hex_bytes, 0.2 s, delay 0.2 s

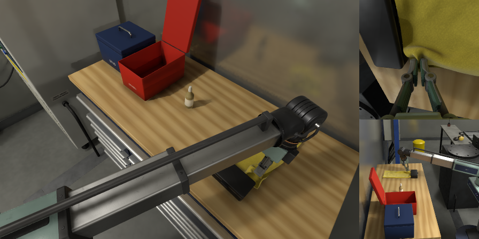R 271 576 271, -18 97 -19, 74 26 63, 4. Base. Camera 624, 2 77 63, 100 -3 0

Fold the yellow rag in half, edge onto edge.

7FF80380D800800800F4E800800800
